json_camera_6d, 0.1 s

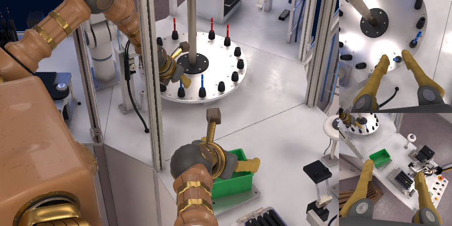R 120 85 1150, 40 -2 92, 86 35 -37, 100. L 33 -102 1752, 37 26 89, 81 39 -45, 32. Camera 2189, -4 -72 -69
{"right": {"position": [0.120, 0.085, 1.150], "rotation": [0.317, -0.936, -0.153, 0.862, 0.351, -0.365], "gripper": 0.100}, "left": {"position": [0.033, -0.102, 1.752], "rotation": [0.459, -0.886, 0.063, 0.807, 0.386, -0.447], "gripper": 0.032}}

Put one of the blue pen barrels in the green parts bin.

{"right": {"position": [0.120, 0.085, 1.150], "rotation": [0.317, -0.936, -0.153, 0.862, 0.351, -0.365], "gripper": 0.100}, "left": {"position": [0.034, -0.101, 1.755], "rotation": [0.458, -0.887, 0.063, 0.807, 0.385, -0.448], "gripper": 0.032}}
